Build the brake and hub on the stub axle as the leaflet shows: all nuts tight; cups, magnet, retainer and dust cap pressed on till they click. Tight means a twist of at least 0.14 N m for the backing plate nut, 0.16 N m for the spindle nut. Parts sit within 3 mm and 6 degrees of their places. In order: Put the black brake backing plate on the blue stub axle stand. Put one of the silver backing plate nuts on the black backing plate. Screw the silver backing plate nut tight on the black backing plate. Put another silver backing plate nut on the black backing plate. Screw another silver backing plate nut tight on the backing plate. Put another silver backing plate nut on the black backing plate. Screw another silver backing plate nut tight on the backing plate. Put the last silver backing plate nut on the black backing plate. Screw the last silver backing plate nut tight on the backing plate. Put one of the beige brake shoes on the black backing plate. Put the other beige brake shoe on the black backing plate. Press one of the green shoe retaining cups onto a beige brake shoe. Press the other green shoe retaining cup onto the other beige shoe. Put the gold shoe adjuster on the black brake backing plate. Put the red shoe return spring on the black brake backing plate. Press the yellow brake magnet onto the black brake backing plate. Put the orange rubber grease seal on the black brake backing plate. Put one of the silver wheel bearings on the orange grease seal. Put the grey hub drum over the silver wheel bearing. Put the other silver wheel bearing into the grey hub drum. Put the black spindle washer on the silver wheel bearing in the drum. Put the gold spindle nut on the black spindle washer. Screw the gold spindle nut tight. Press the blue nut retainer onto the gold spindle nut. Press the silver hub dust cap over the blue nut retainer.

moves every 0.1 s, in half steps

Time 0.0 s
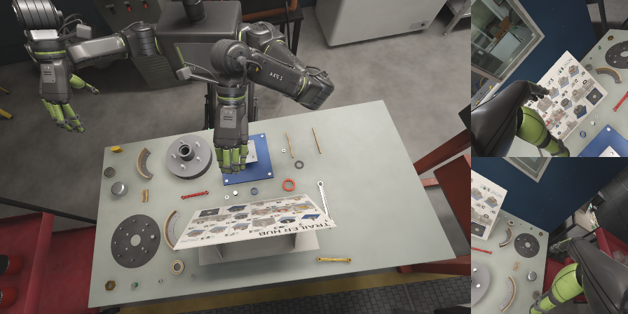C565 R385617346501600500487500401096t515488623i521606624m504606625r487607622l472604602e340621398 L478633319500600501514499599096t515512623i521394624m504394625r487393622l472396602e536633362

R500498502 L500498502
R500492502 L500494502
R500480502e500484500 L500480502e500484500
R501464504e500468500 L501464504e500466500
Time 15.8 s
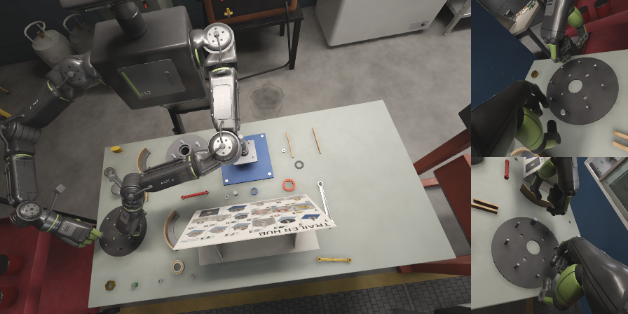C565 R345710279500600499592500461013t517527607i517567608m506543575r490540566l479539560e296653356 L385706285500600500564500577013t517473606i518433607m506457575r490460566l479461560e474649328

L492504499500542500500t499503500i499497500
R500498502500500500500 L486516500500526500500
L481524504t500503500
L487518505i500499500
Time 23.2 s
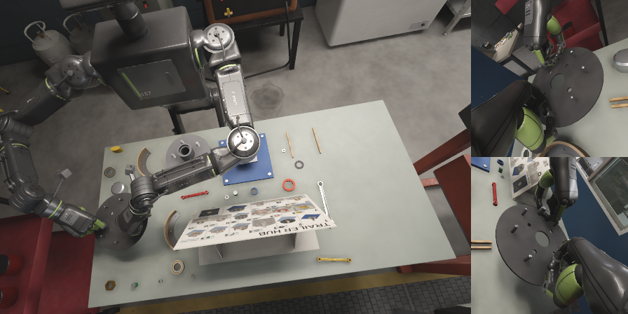C565 R360692285500600500586500449000t517540606i519556608m506545562r490543556l478542551e294646356 L397692286500600499586501552002t517466606i519443609m506455562r490457556l478458551e488644329

R567446530500520498500 L564446506502520500500
R569444531500520498500 L564446506502522498500
R569444533500520498500 L564446506500522500500
R569444531500520498500 L562446505500520500500
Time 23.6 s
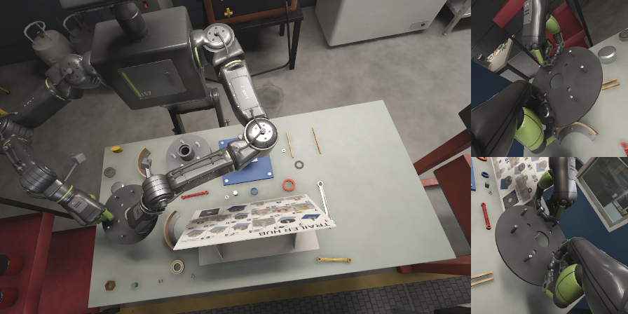C565 R374681292500600500577500436000t517540606i519556608m506545562r490543556l478542551e296646352 L411681286500600499593501538002t517466606i519443609m506455562r490457556l478458551e500640331

R569444531502520500500 L562446505502520500500e537474511
R571446531502520500500e539502440 L562446507502520500500
R573450531500518498500 L564448508500520500500
R577452531500518498500 L566454508500520498500
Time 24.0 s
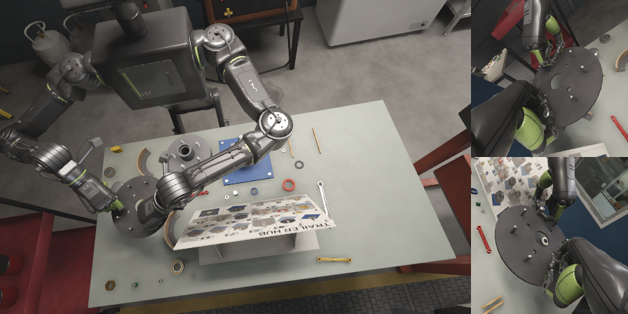C565 R388670298500600500567500426000t517540606i519556608m506545562r490543556l478542551e304647341 L424670287499600499597501524002t517466606i519443609m506455562r490457556l478458551e509635334

R580460534502520498500 L568460508502520498500
R584468534502520500500 L571470511502520500500
R589478533500520500500 L573480511502520500500
R591486533500520500500 L575488511500522500500
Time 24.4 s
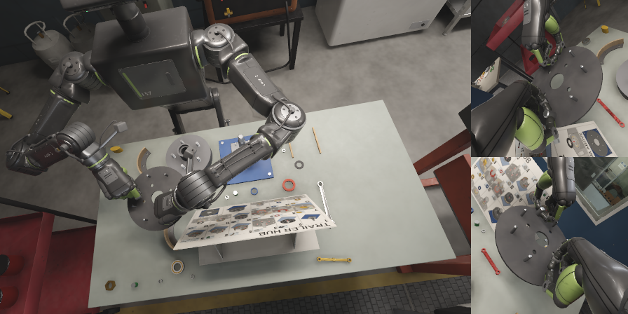C565 R405664305500600500555500416000t517540606i519556608m506545562r490543556l478542551e322647325 L439664289500600500600500509002t517466606i519443609m506455562r490457556l478458551e516634339

R590494535502520498500e604484442 L575496513500522500500
R590498535502520498500e597454447 L573500513502520500500
R591500533502518500500e596432453 L571502513502520498500e526498521
R591502533502518500500e601424464 L569502514502520498500
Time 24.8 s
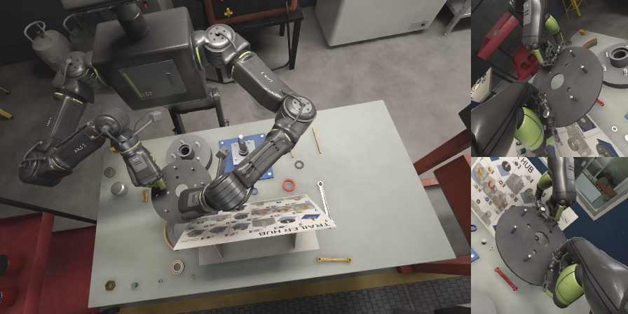C565 R424664312500600500542500409000t517540606i519556608m506545562r490543556l478542551e344639314 L456664291500600500600500494002t517466607i519443609m506455562r490457556l478458551e523635344

R591500533500520498500e604422474 L569500514500520500500
R589500533500520498500e608420487 L567502514500520500500
R585500530502518500500e601426496 L563502514502520498500
R575498527502516500500e594434507 L557500513502518498500
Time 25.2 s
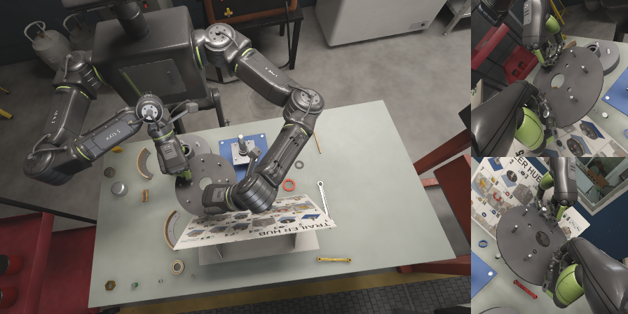C565 R443665319500600500528500404000t517539606i519556608m506545562r490543556l478542551e367622311 L471664294499600499598500479002t517466607i519443609m506455562r490457556l478458551e528634349

R560500521502512498500e571452511 L547502512502512498500
R542496515500506498500e551460512 L535498510500506500500
R521496507e523476507 L517498508
Rt503515491i504484488
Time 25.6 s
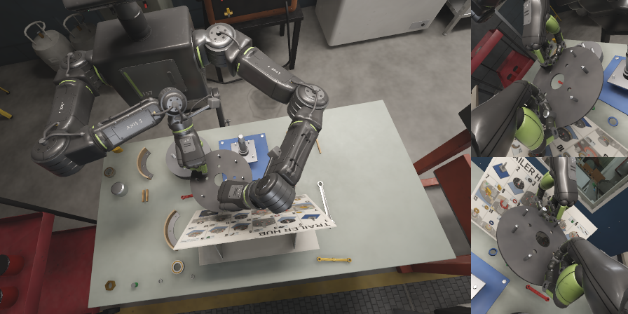C565 R454665322500600500522500403000t517539606i519556608m506545562r490543556l478542551e378613314 L480665295499600500596501474002t517466607i519443609m506455562r490457556l478458551e530634352

Lt504484490
hold
hold
B497504495
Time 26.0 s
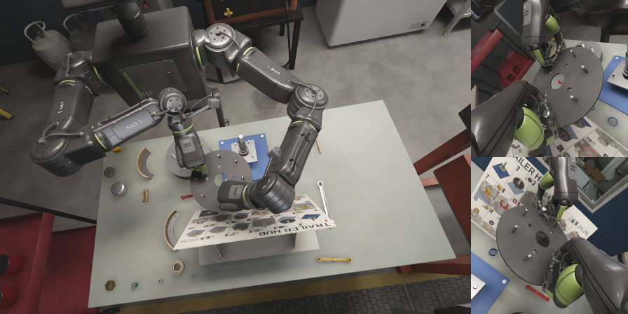C565 R453665322500600500522500403000t517539606i519555608m506545562r490543556l478542551e378613314 L480665295499600500596501473002t517466607i519443609m506455562r490457556l478458551e530634352

B491510488
B484518478
B478525470
B472532462
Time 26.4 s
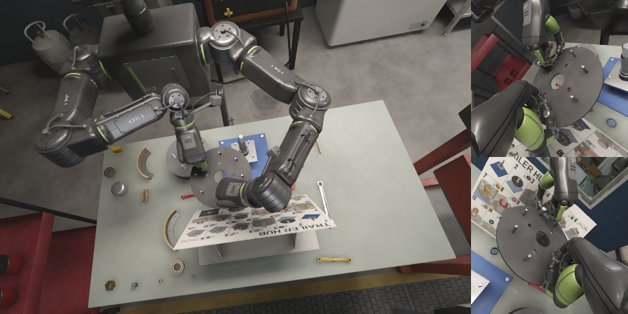C565 R454665326500600500517500401000t517539606i519555608m506545562r490543556l478542551e379613323 L478665298500600500595500468002t518466607i519443609m506455562r490457556l478458551e533634352

B467538456
B463543450
B461546445
B459550441
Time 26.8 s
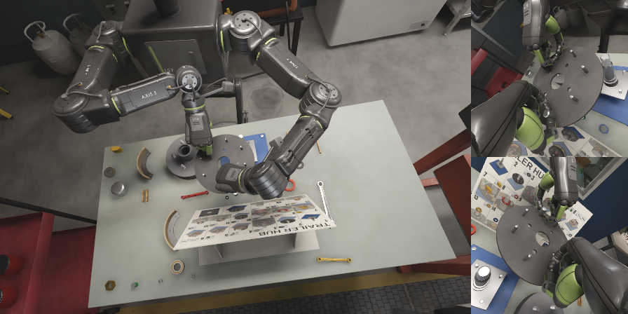C565 R459665339500600500502500400000t517539606i519555608m506545562r490543556l478542551e384613346 L479665308499600500589500454002t518466607i519443609m506455562r490457556l478458551e540634352

B457552439
B457553439
B457553439
B457551440
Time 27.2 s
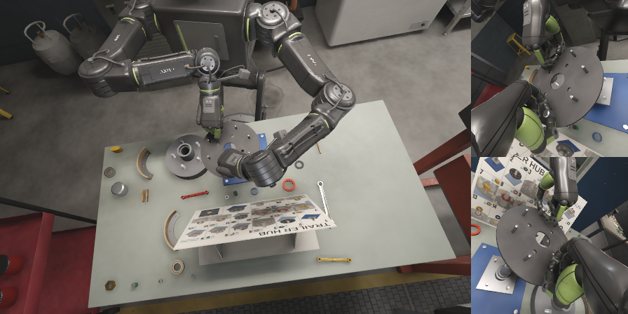C565 R466665353500600500484500401000t517539606i519555608m506545562r490543556l478542551e394613374 L481665318499600500579501438002t518466607i519443609m506455562r490457556l478458551e549634351

B459548443
B463544448
B467539454
B471534460
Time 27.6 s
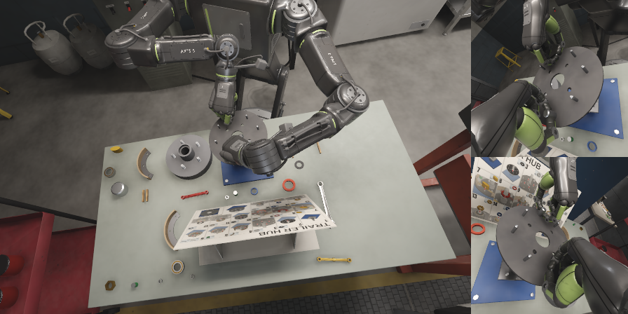C565 R475665364500600500468500405000t517539606i519555608m506545562r490543556l478542551e406613396 L484665328499600500568501427002t518466607i519443609m506455562r490457556l478458551e555634349

B477528467
B483520476
B488512484
B495505493
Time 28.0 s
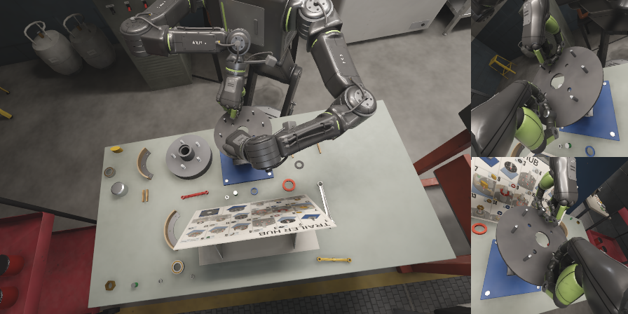C565 R480665368500600500461500408000t517539606i519555608m506545562r490543556l478542551e413613406 L486665331499600500562501422002t518466607i519443609m506455562r490457556l478458551e559634347

hold
hold
hold
hold
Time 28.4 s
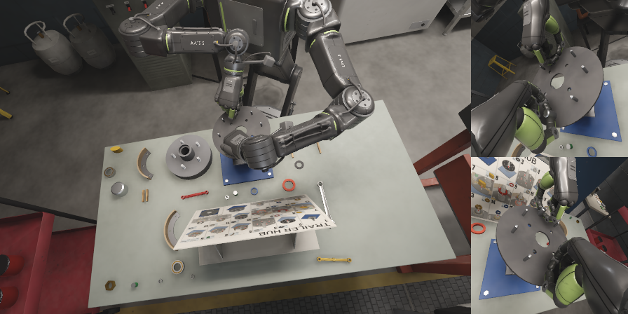C565 R479665368500600500460500408000t517539606i519555608m506545562r490543556l478542551e414613406 L484665331500600500562500421002t518466607i519443609m506455562r490457556l478458551e559634347

R507494505500500500500
hold
hold
R494496501
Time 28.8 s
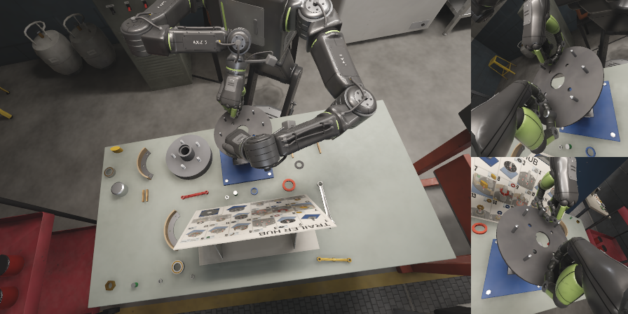C565 R480665369500600500460500408000t517539606i519555608m506545562r490543556l478542551e414613406 L485665332499600500562501421002t518466607i519443609m506455562r490457556l478458551e559634347

hold
L496498505
R497502499500502500500 L493504504499500498500
R494508497 L489510501
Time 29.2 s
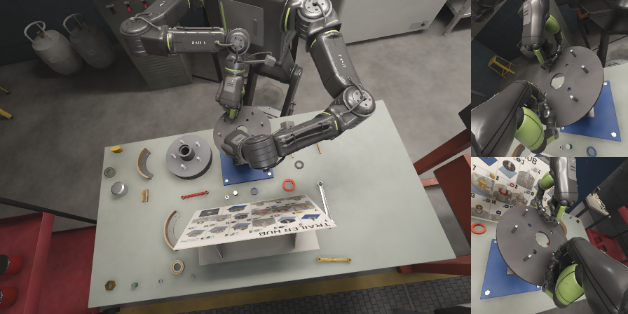C565 R479666368500600500460500408000t517539606i519555608m506545562r490543556l478542551e414613406 L485666331500600500562500421002t518466607i519443609m506455562r490457556l478458551e559634347

R494508497 L490508503501500497500
hold
L495498507
R498494501 L497496506500500500500
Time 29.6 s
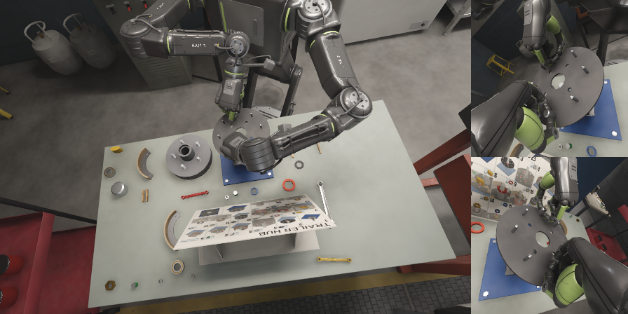C565 R479667368500600500459500409000t517539606i519555608m506545562r490543556l478542551e414614406 L483667331501600500562500421002t518466607i519443609m506455562r490457556l478458551e557635347

Lt503483490i503516490
R498496501 L498498508
R497506504 L496508509500500500500
R496518505498500501500 L494520510
R496538505499500503500 L493540508499500503500
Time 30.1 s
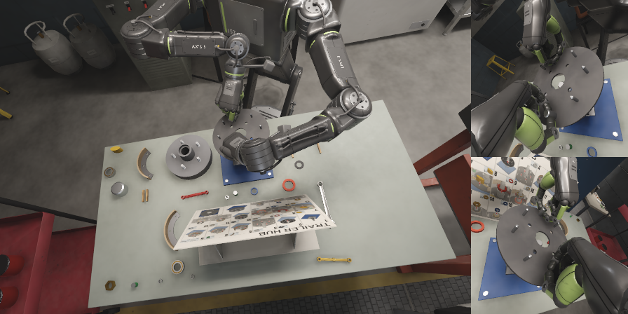C565 R478669368499600500459500409000t517539607i519555608m506545562r490543556l478542551e413616406 L483669331500600500561500421002t518467607i519443609m506455562r490457556l478458551e557636347

R499554503498502505500 L495556507498502505500
R501562502498502505500 L498562505498502505500
R501560502498502505500e509558492 L498562505498500505500e504518503
R499558503498500505500e507572496 L498560508497500504500e506524506
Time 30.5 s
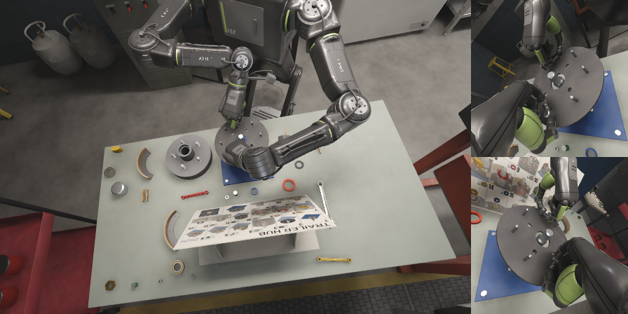C565 R478682368495600499458497409000t517539607i519555608m506545562r490543556l478542551e416624404 L483682331496600499561502420002t518466607i519443609m506455562r490457556l478458551e559641348

R499554503497500504500e506572499 L498554508497500504500e504530507
R499542503499502503500e506564503 L498544508499502503500e501526506
R501528502499502503500e505554504 L498532505499500503500e500516504
R498514501e500532504 L498516505
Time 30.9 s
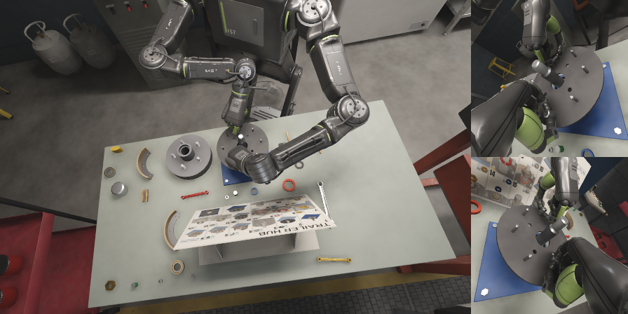C565 R478693368493600499458496409000t517539607i519555608m506545562r490543556l478542551e417638405 L482692331493600498560503420002t518467607i519443609m506455562r490457556l478458551e560646349

L499506507500500500500
R499496503
hold
hold
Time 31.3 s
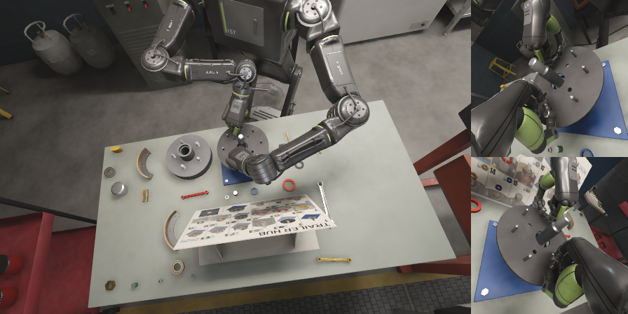C565 R478694368492600498458495409000t517539607i519555608m506545562r490543556l478542551e417640405 L483693331493600498560503420002t518467607i519443609m506455562r490457556l478458551e561647349

R500498500 L498502505
R500502500498500501500e504518503 L500506504501500502500
R501508502499500503500e506528503 L501512506
R501512502500500504500e508526502 L499514507499500503500
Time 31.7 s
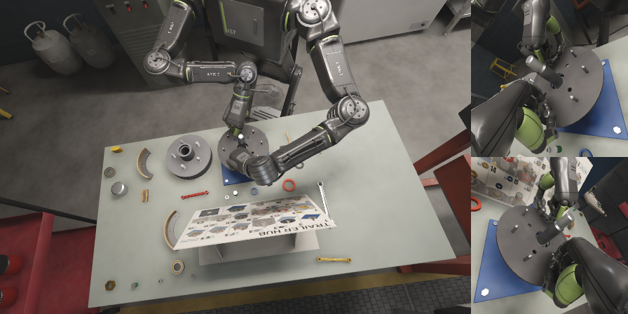C565 R478696368491600498458495409000t517539607i519555608m506545562r490543556l478542551e418643405 L483695331492600498560504420002t518467607i519443609m506455562r490457556l478458551e561647350

R501512502e506524503 L498514505499500503500
R498506501499500503500e505522504 L498510505499500503500
hold
R499498503
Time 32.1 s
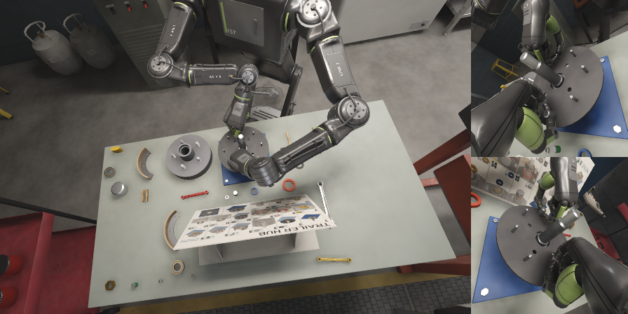C565 R478697368489599498458494409000t517539607i519555608m506545562r490543556l478542551e419647406 L483697331490599498560504420002t518467607i519443609m506455562r490457556l478458551e562649350

hold
hold
R501498502 L499500507
R502500503e505518504 L502504508
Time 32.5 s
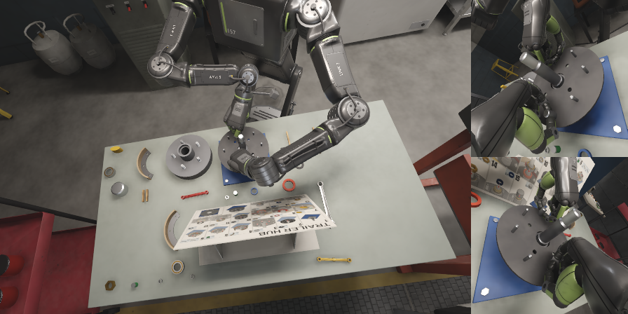C565 R479698368489599498458494409000t517539607i519555608m506545562r490543556l478542551e419647406 L483697331490599498560504420002t518467607i519443609m506455562r490457556l478458551e562649350

R502506503e506526506 L502508508501498502500
R499508503498500501500e504524507 L499512507
R499508503e504522507 L498510505
R501504502e506520506 L498506505
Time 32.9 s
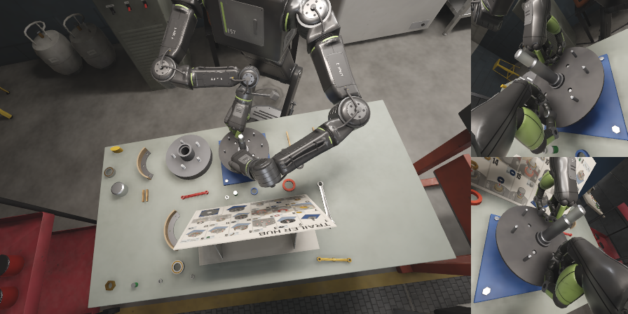C565 R479700368489599498458493409000t517539607i519555608m506545562r490543556l478542551e419653408 L483700331489599498560505420002t518466607i519443609m506455562r490457556l478458551e562650351

R499500503500500500500
hold
hold
R501500502 L498502505
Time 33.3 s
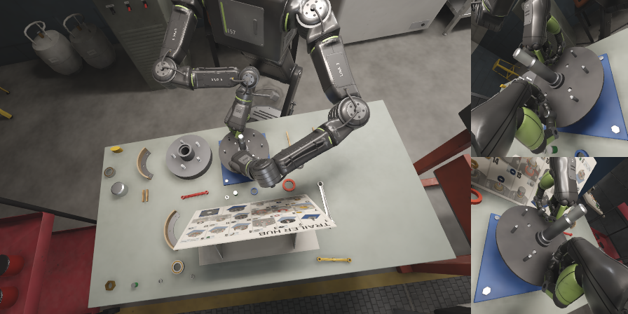C565 R479701368488599498458493409000t517539607i519555608m506545562r490543556l478542551e419654408 L483700331489599498560505420002t518466607i519443609m506455562r490457556l478458551e562650351

R501504502 L498506505
R499508503 L498510505500500500500
R498508501e502518508 L498512505
R498508501e503524510 L498510505
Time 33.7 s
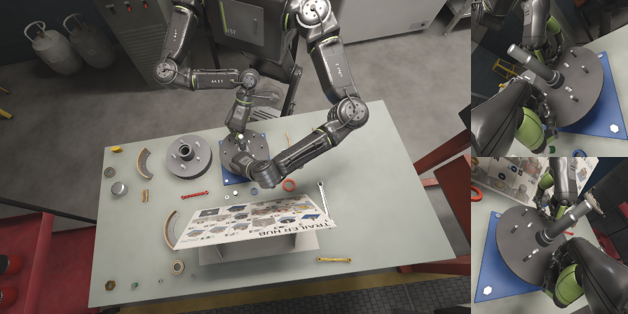C565 R479703368488599498458493409000t517539607i519555608m506545562r490543556l478542551e420656409 L483703331488599498560505420002t518466607i519443609m506455562r490457556l478458551e562651351

R499506503500500500500e504520507 L498508508
Re502510503
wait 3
Rt502508495i502492495 Lt502491495i501508495
Rt500500501i500499500 L498498505t501500500i500501500
R498496501t500498500i500502500 Lt500502500i500498500
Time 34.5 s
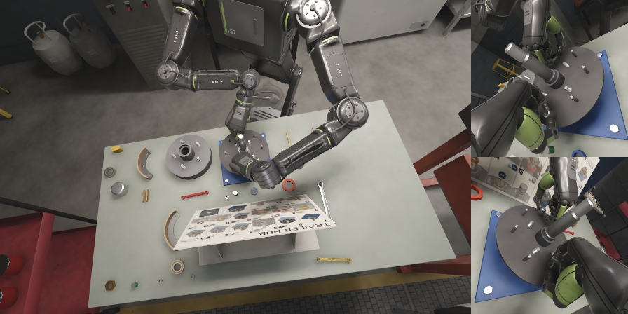C565 R479704368488599498458493409000t518538607i519555608m506545562r490543556l478542551e420659410 L483703331488599498560505420003t518467607i518443609m506455562r490457556l478458551e562652351

R498492501t500496500i499505500 L498494505t500505500i500496500
R499480503t500490499i498512499m500499503r500499502l500499501 L498480505t499510499i499488499m500501503r500501502l500501501
R500468504t499486501i498511500m500499507r501497503l501497503 L500466504t499513499i499486499m500501507r500503503l500501503
R500462504t500491501i499507500m500498507r500498506l501498505 L500462504t499508500i499490499m500502507r500501505l500501503
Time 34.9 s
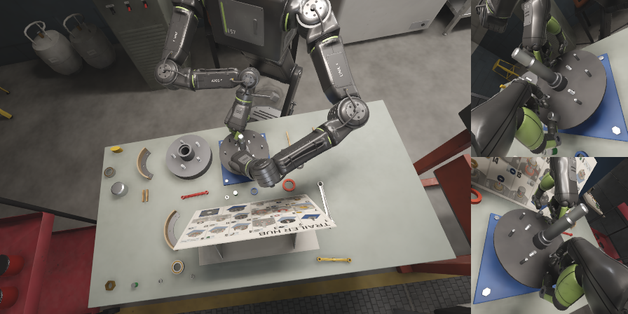C565 R479700368488599498458493409011t517528607i517565608m506544566r490541557l478540552e420658409 L483700332489599498560505420018t517477607i518432609m506456566r490458557l478459552e562650351

R499462503t500498499m500500506r500499504 L499462503t500501500i499497499m500500506r500501503l501501506
R499460503m500500505l500500502 L499462503t500497500m500500505r500499505
R497458504t500501499m500501504r500500502l500500503e498464488 L499460503r500501505l501501504
R491450509r500500502e490438483 L499450503l500500502
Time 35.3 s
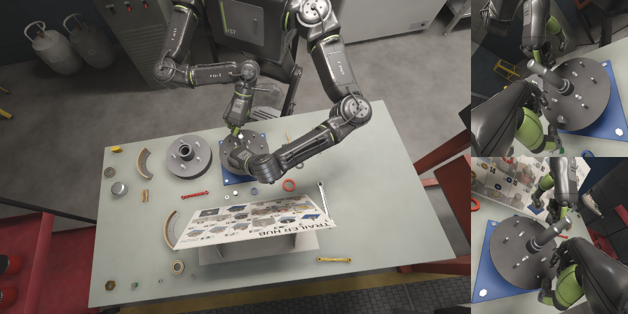C565 R479692368488599498458493409014t517526606i517567608m506543573r490540562l478539556e420653407 L483692332489599498560505420020t517478607i517429608m506457573r490459564l479460558e563647350

R483436514r500500502l500500503e473418485 L499438503m500500501r500500502l500501501
R461422529500494500500r500500502e449394499 L499420503r500500501
R444412543499488498500r500500502e424372520 L500408504
R431414553501486497500r500500502l501500501e413362545 L498422505
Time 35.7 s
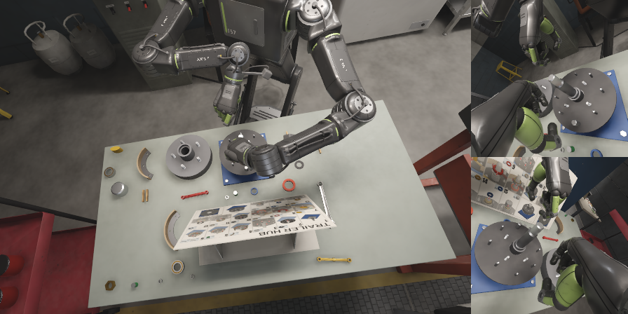C565 R471676373489599496462492408014t517526606i517568608m506544574r490540565l478539559e409631407 L483676332488599498560505420019t517477607i517429608m506457574r490460566l479461559e562641349

R426416556503486498500e414362567 L498444505
R423418555503486498500e413398586 L499472503
R425418554501486497500e413438599
R425418554501486497500e414468608
